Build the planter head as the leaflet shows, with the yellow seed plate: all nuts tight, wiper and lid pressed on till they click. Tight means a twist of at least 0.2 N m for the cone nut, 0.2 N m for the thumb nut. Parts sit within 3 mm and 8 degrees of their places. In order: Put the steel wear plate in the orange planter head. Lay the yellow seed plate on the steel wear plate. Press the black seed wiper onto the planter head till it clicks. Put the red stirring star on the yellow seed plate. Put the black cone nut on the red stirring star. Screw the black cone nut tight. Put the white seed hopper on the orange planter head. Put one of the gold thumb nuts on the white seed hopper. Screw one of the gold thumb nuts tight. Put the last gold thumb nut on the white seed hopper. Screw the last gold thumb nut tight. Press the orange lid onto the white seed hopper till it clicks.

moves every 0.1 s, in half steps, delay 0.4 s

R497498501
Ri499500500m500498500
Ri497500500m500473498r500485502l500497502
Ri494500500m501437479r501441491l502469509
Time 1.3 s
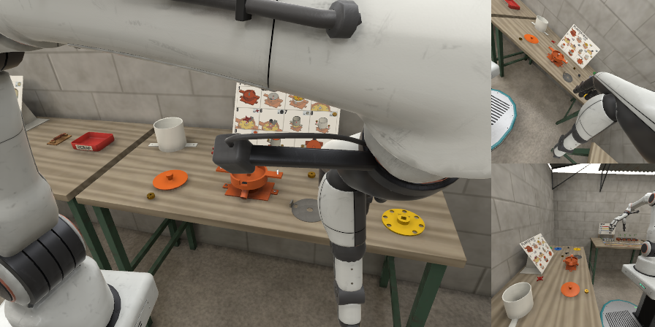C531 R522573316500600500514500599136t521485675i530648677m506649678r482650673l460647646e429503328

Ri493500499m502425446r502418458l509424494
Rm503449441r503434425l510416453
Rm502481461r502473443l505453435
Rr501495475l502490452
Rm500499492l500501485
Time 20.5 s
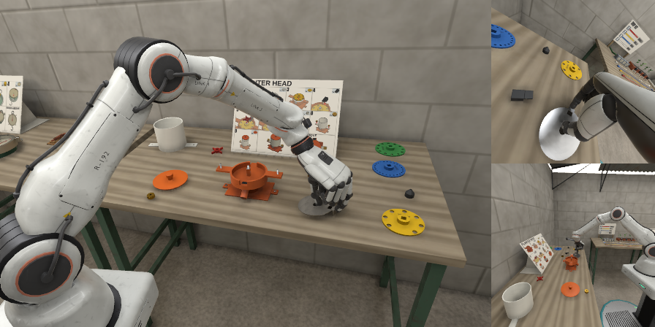C531 R551649431501600500582499443023t523534677i522592678m509564590r486561579l469559572e456530385

R495506479498490499500
R495504479499490497500
R495506479499488497500
R495506479498488499500
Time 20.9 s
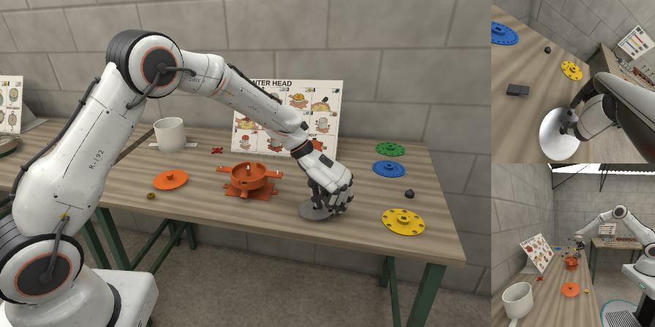C531 R550649428501600500586499450023t522534677i522592678m509564590r486561579l469559572e455527381

R495506477498490499500
R497506478498490499500
R497506480498488499500
R495506479498488499500
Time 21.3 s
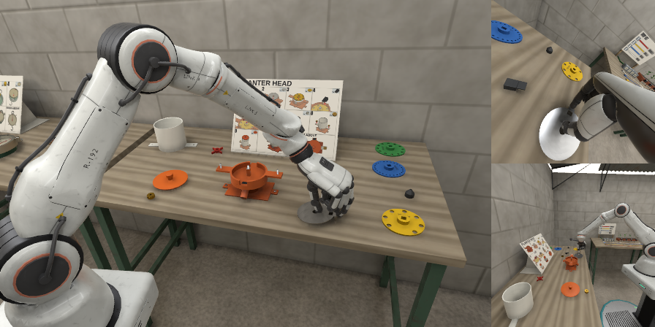C531 R550649424502600500591498458023t523534677i522592678m509564590r486561579l469559572e453524378

R495506477498490499500
R495506479498490499500
R496504482498490499500
R495506485498492499500
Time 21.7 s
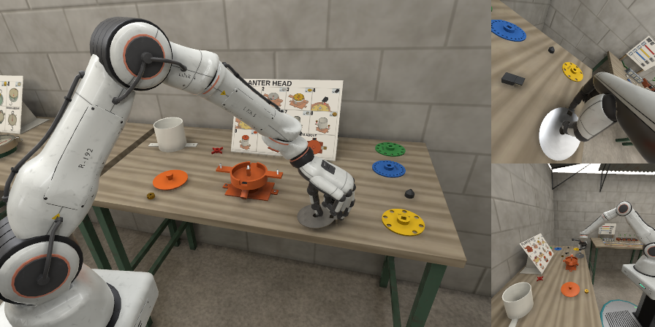C531 R549649421502600500594498465023t523534677i522592678m509564590r486561579l469559572e452522375

R497506490
hold
hold
R496504492
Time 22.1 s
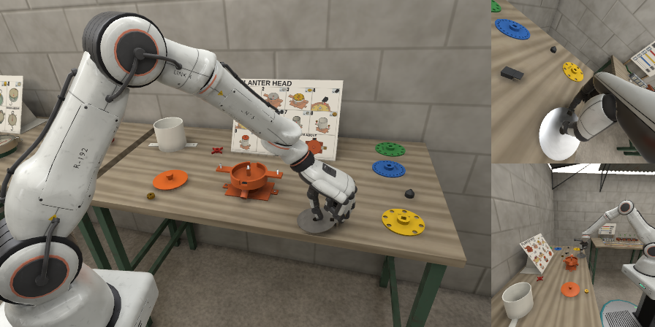C531 R549649417502600500596499473023t522534677i522592678m509564590r486561579l469559572e451519373

R495504485
R493504478
R492504476
R493504478
R492504480
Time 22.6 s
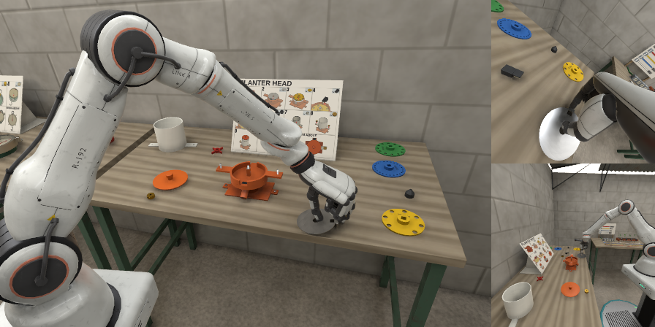C531 R549649416501600500597499474023t522534677i522592678m509564590r486561579l469559572e451519372

R493506478t497511498m500500499
R491504478
R492504480
R494504487
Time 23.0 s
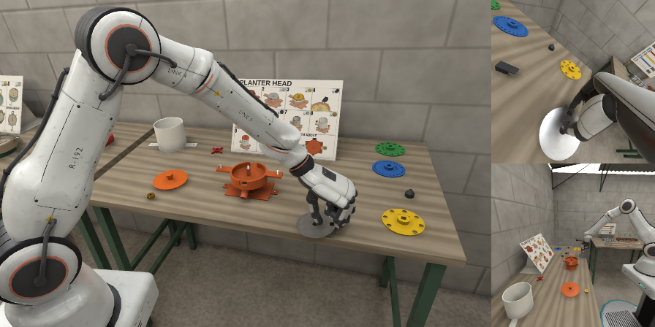C531 R548649413502600500597498474023t522534677i522592678m509564590r486561579l469559572e450518370

R496504492
hold
R498504495500500500500
hold
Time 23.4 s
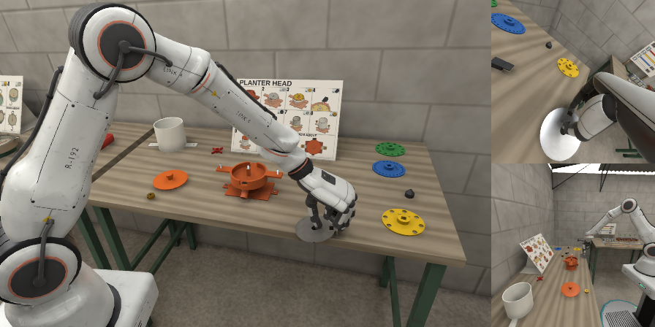C531 R546649409502600500597498474023t521534677i522592678m509564589r486561579l469559572e449516368

R497504497
R498498499500500500500t500507499i501494499
Rt500502500i500499500
R497498497498500499500t500499500i500501500
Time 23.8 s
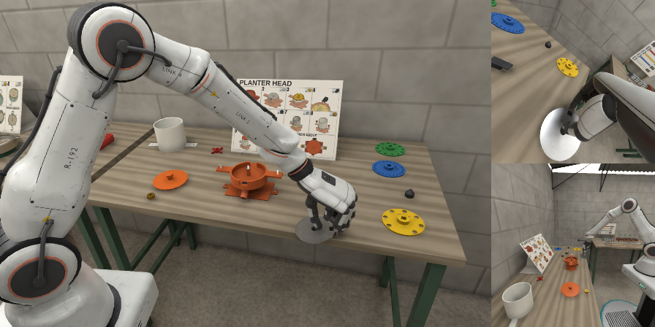C531 R546649409502600500597499474023t521534677i522592678m509564589r486561579l469559572e449516368

R497494497t500498500i500501500
R496486499t500500499i500499500
R498470499t500499500i500500499
R500458500t500497500i500506500m500499505r500499502l500499502
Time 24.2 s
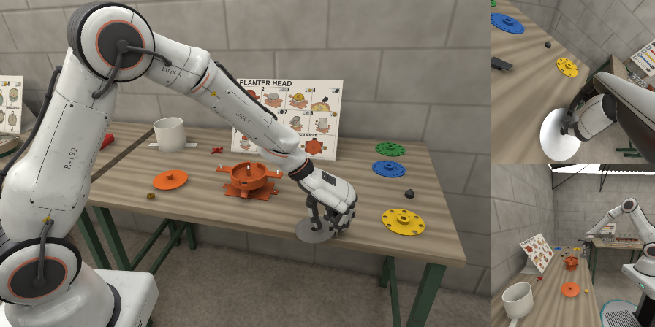C531 R546649409501600501597499474023t521534677i522593678m509564589r486561579l469559572e449516368

R501460498501500503500t500491500i499512500m500498510r500499505l501497508
R499470497t500493500i499512500m500499512r500498505l500499506
Rt501497500i500507500m500500509r500497509l500499503
Rm500500506r500498507l500500502
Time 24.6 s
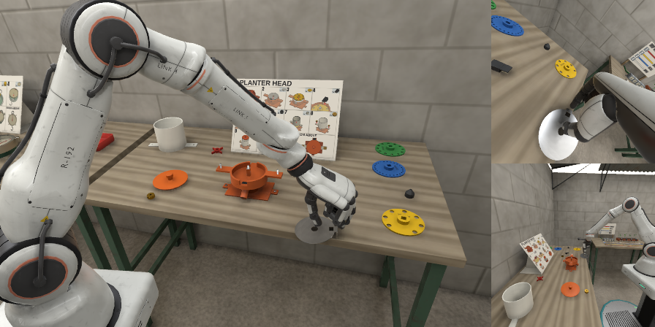C531 R546646408502600500597498474024t521533676i522593678m509564589r486561579l469559572e447515367

R500498500r500501505l501500502
Rr500500503l501500502
Ri500501500m499500501l501500502
Rt499494501i501509502m499500510l500499502
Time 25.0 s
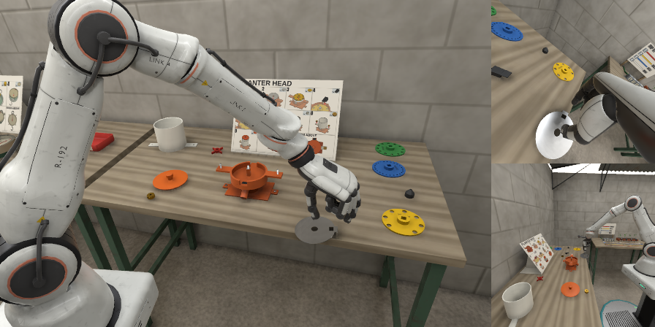C531 R546640408501600500597500474037t521526676i521607678m509562603r486557589l469557579e445513365

Rt499480502i505518503m498511539
Rt500470501i507532500m497549564r500500501l500499501
Rt501470498i506526498m498581555l501500502
Rt500479497i507519497m502570527l501500502
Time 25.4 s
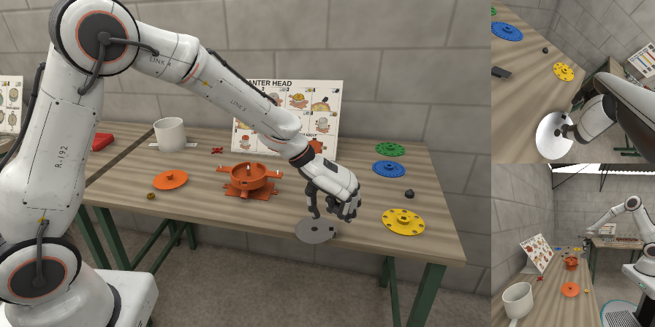C531 R546639408500600500597500474038t522526676i522608678m509561606r486557593l470557582e445513365

Ri505509498m503532503
Rm502511499
Rm501505500
hold
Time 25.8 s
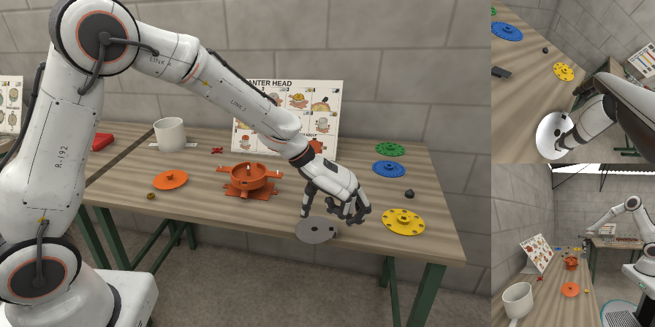C531 R546640408500600500597500474123t522491677i529642678m506628677r486557594l470556584e445513365

hold
hold
hold
hold
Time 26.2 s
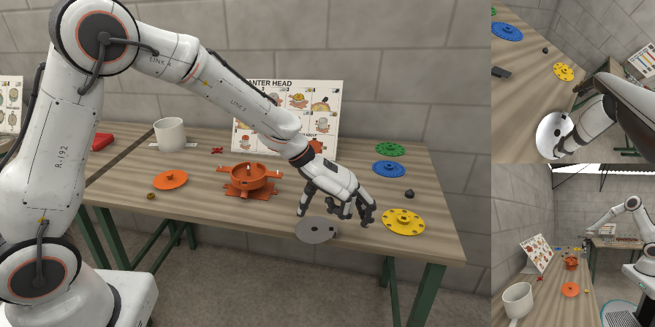C531 R546639408501600500597500474136t521485675i533649677m509648678r486557594l470556584e445513365

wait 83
R496496492504506506500
R496494486509512510500t500504502i500497501m500497500
R495494479514518515500t500507502i500499500m500499500
R492496474515522518500t500515503i500496501m500496500r500500497l500500498
R489498471517522519500t500501500i500495500m500496500r500500499l501500500
R488498468518522521500t501502500i500491501m500493500l500500501
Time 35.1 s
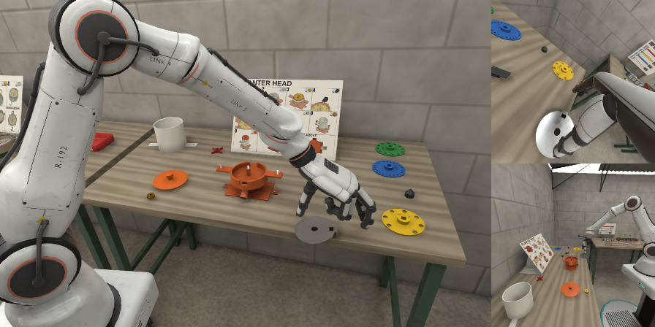C531 R546639408499600501596502472136t521485675i533649677m509649678r486557594l470556584e445513365

R487500470520522522500t501505499i500490500m500489500r500500501
R487502472521520520500i500494500m500488500
R485506471519520519500i500497500m500490500
R483506471521520520500t499505499i501494500
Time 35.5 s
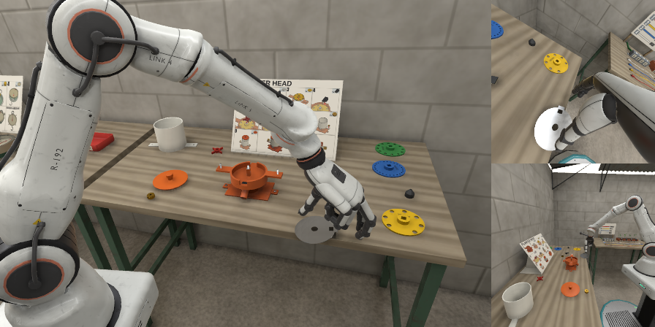C531 R544639404488598514590517459128t521495678i533643678m509645678r486557592l470556583e446512361

R485508471521520518500t499510500i501489500m500495500
R485510471521520518500t500506500i500489500m500493500
R484512473523520519500t500508500i500491500m500490500
R483512475523520519500m500494500
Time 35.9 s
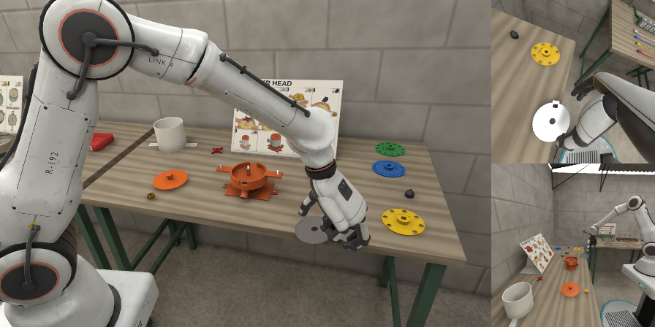C531 R540640398476591533576539449110t522500677i533633678m509630678r486557593l469556585e448511356

R483514475524520517500t500509500i500496500m500495500
R485514478522522516500t500510500i500493500m500493500
R484514479523522514500t500510500i500489500m500489500
R483516481524520515500t500503500i500497500m500497500l501500499
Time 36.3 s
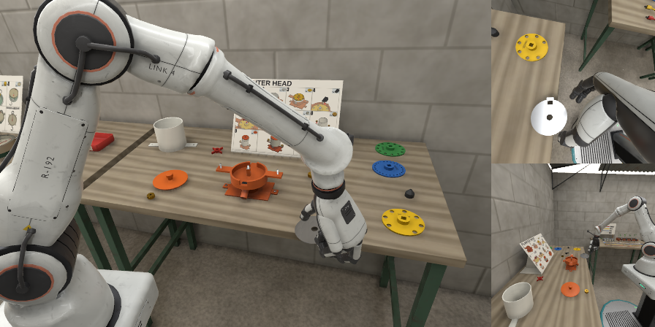C531 R537641394472582550564555446091t521509677i534621678m509622678r486557593l469556585e450512351

R485516482525520513500t501515498i499492499m500492498r500500497l501500497
R486518485525522513500t500502500i500495500m500496500r500500501l501500500
R486518486523522512500t500504500i500490500m500491500r500500501l500500501
R486516486523522512500t499506501i500491500m500490501
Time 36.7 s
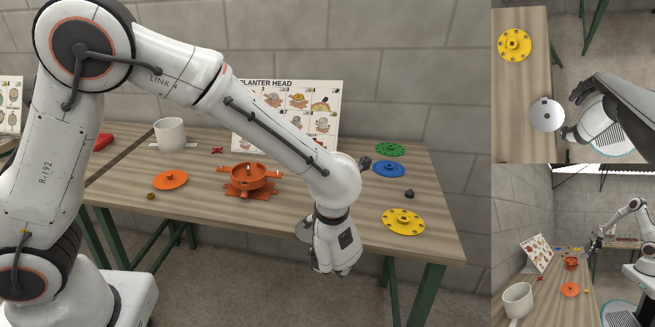C531 R533644390473566570546573449067t521522677i534610678m509611678r486557593l469556585e452513347

R487516489524524511500t500509500i500494500m500495500
R486518491525524509500t500504500i500497500m500495500
R487516495523524508500t500502500m500498500
R488516498523524508500t501511497i499494498m500493498r500500497l500500498
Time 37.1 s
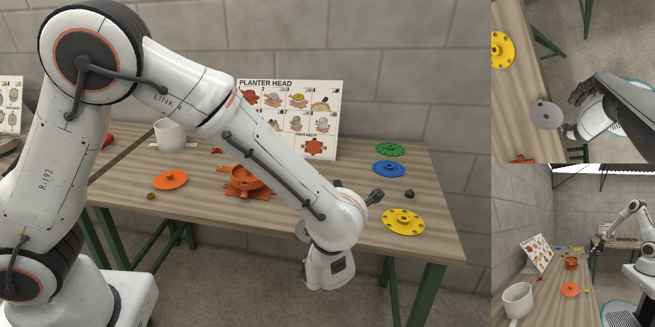C531 R531647388480549585531585458053t522528677i534601678m509603678r486557594l470556584e456515342

R488516498523526508500t500503500i500498500m500499500r499500500l501500500
R489516500523526506500t500498501i500501501r500500501l500500501
R489516502522528504500t499495501r500500502
R490514505520528503500
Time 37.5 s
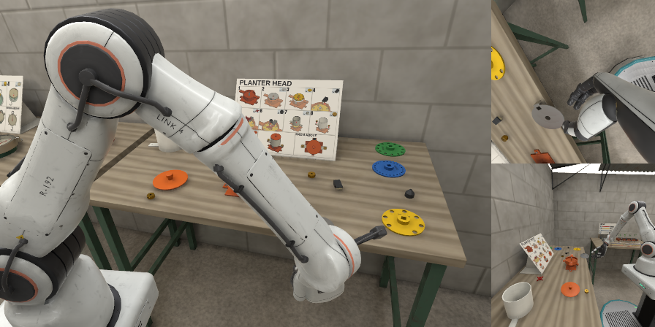C531 R530650387494531595518594470039t521536677i533596678m509597678r486557593l470556584e460517337

R491510507516528502500
R493508508515526501500l501500500
R495504509511520500500
R495502507507514498500
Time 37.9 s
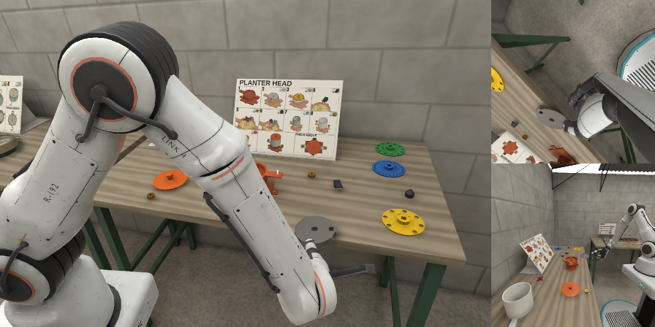C531 R529653388512515598510598484037t521537677i533596678m509596678r486557594l469556585e464520334

R496500505503508499500
hold
hold
hold
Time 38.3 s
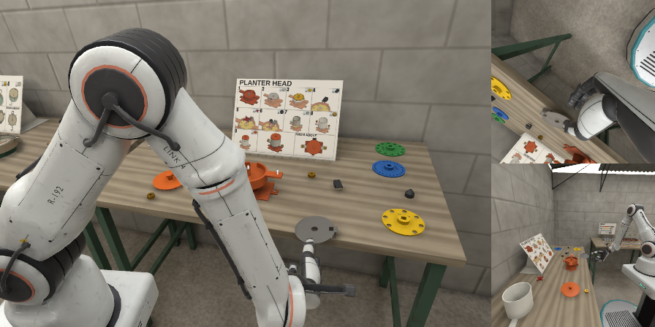C531 R529654389529505596508599493038t521537676i533596678m509596678r486557594l470556585e466522334

hold
R497500501
R497500503
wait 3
R502498511i500498499
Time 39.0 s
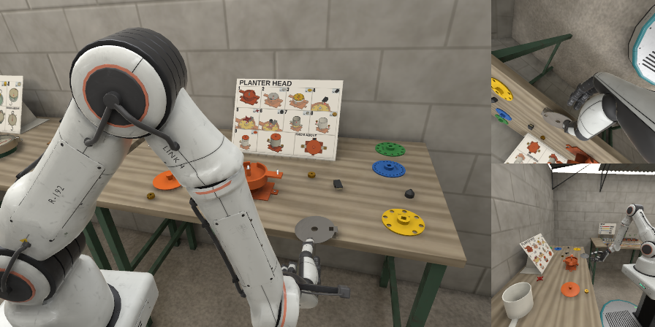C531 R529654389531504595508599493038t521537676i533596678m509596678r486557594l470556585e466522335

R505498521t501506499i500495499m500497499r500500499l500500499
R506498525t500502500i500497500m500498500r499500500l500499500
R506498525t500503500i500499500r500500499l500500499
R506498525t501512497i500495498m500494498r500501497l500501497
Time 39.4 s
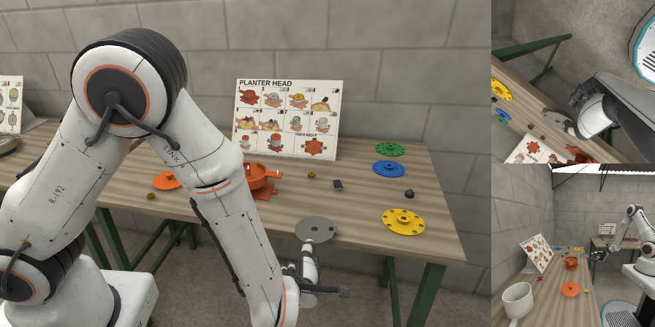C531 R529654390531504595508599493038t521537676i533596678m509596678r486557594l470556585e466522335

R506498525t500500501i500499500m500499500r500500501l501500500
R505498523t500507498i500496499m500496499r500500499l501500499
R503498520t499494501i500503501m500502501r500500502l500499502
R502498511t499496501l500500501
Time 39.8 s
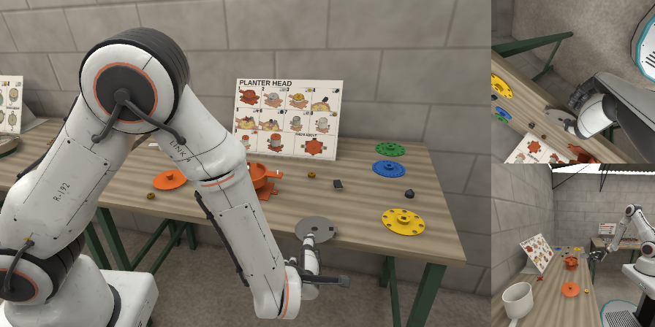C531 R530654395531504595508599493032t522540676i533592678m509594678r486557593l470555584e466522338

Rm500502501
Rt500498501
Rt500503500i500498500m500498500
Rt500506500i500496500m500496500
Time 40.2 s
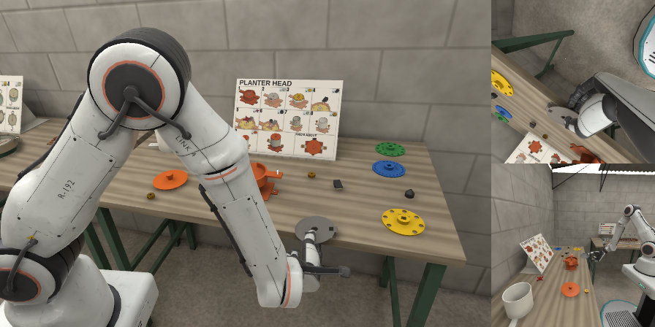C531 R532654400531504595508599493025t521544675i533590677m509591677r486557593l470555584e467523341

Rm500496500
Rt500504500i500496500m500496500
Rt500504500i500496500m500496500
Rt500504500i500496500m500496500
Rt500504500i500496500m500496500
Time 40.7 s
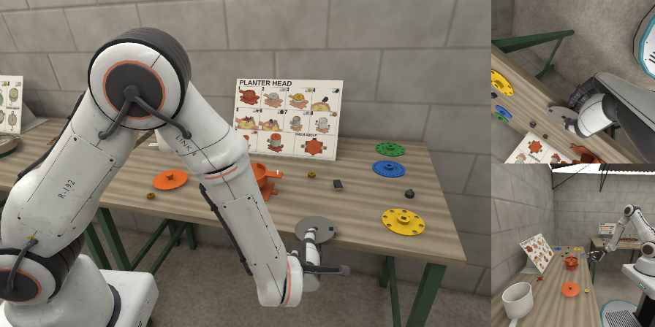C531 R532654400531504595508599493025t521544677i533590678m509590678r486557594l470556585e467523341

Rt500504500i500496500m500496500
Rt500504500i500496500m500496500
Rt500504500i500495500m500496500
Rt500504500i500495500m500495500
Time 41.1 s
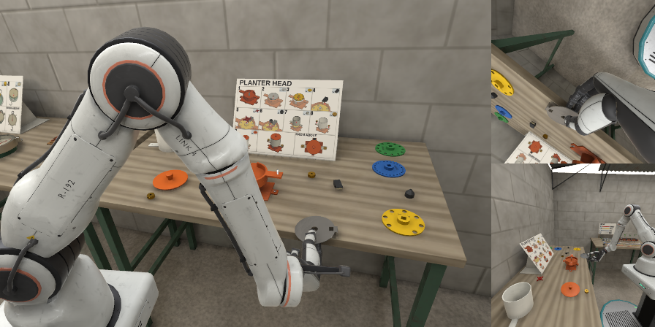C531 R532654400531504595508599493014t521549677i533585678m509585678r486557594l470556585e467523341

Rt500504500i500495500m500495500
Rt500499500i500495500m500495500
Rt501509497i499497499m500497498r500500498l500500499
Rt502521492i498493496m499493495r500500496l501500496
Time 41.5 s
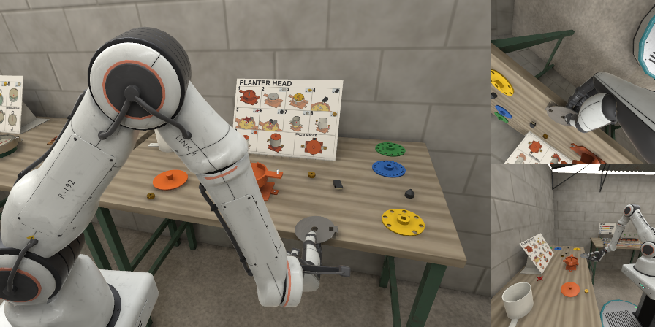C531 R532654400531504595508599493004t521554677i533580678m509579678r486557594l470556585e467523341

Rt503529489i497490495m499490494r500500496l501501496
Rt503525490m499489494r500500496l501501496
Rt503525490i498488495m499488494r500500496l501501496
Rr500501496
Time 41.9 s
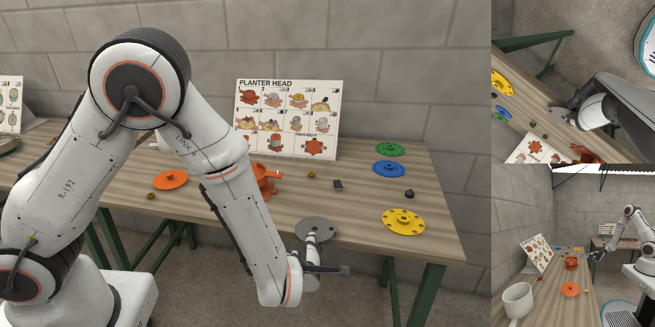C531 R532654400531504595508599493000t521555677i533575678m509576678r486557593l470556584e467523341

R498498499r500501496l500501497
R498494499r500501496l500501497
R498488499501500498500
R499480502501500496500r499501497l500501497
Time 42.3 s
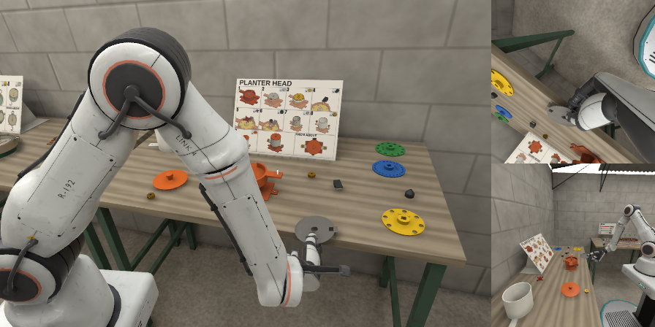C531 R532654400531504595508599493000t521558676i533575677m509576677r486557588l470557579e467523341

R499470504503502497500
R499456508510504501500r499502498l500501498
R500448511516508508500
R500456511522510516500
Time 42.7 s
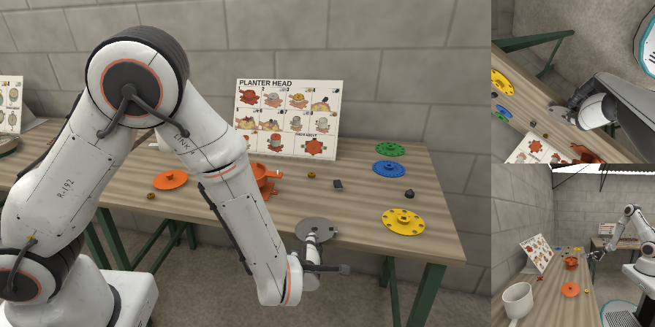C531 R532653400531504595509599493000t521558676i534575677m508576677r486558583l470558575e466522341

R499468510524510521500r500502499
R500476511524508523500
R500478511524508523500
R499482508523508525500
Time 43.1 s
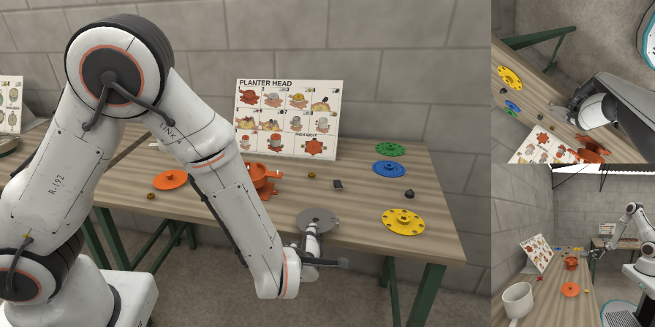C531 R533644402534499594507600499000t521558676i534575677m508576677r486560580l469559572e461518341

R497486508523508525500
R499486508521506524500
R499486508521504524500
R499488508520504526500
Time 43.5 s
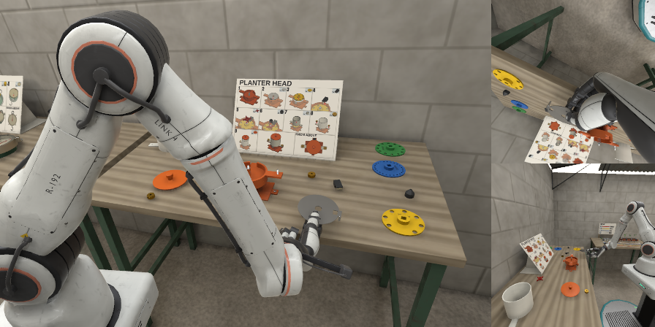C531 R533638404543489590490598516000t521558676i534575677m508576677r486561580l469559572e461518341

R497490508520504526500
R498488506520504526500
R498488506520504528500
R500490506518504528500
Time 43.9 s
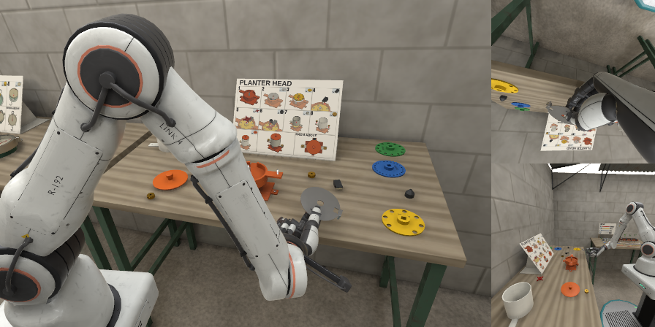C531 R534635405551485585473590533000t521558676i534575677m508576677r486561580l469559572e462519340

R500490506518502528500
R498490506518502528500
R499490504518502528500
R499492504517500529500
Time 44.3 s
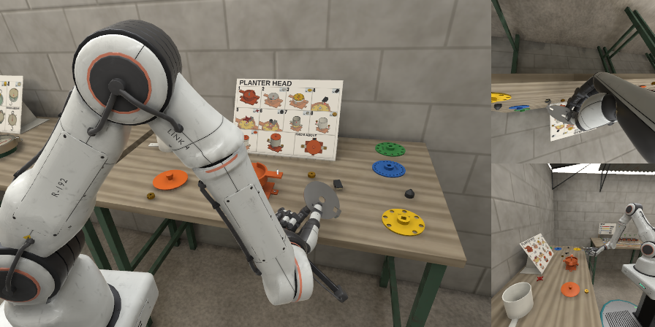C531 R534633406558484580456577547000t521558676i534575677m508576677r486561580l469559572e464521340

R499492504517500529500
R499492504517500529500
R501494504515500529500
R501494504515498529500
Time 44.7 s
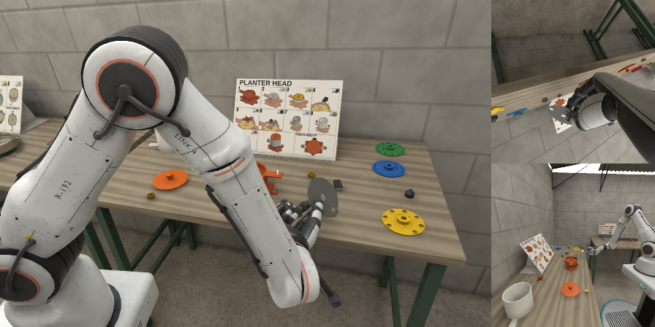C531 R535631407563487577444561556000t521558676i534575677m508576677r486561580l469559572e466522340

R499492504515498529500
R499492502515498529500
R499494502515498531500
R502494501515498531500
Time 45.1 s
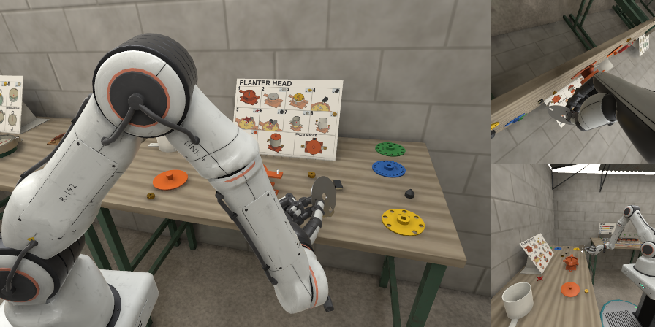C531 R535630408566494575431536563000t521558676i534575677m508576677r486561580l469559572e469525339

R502494501515496531500
R502496501513496530500
R502496501513496530500
R500496500513496530500
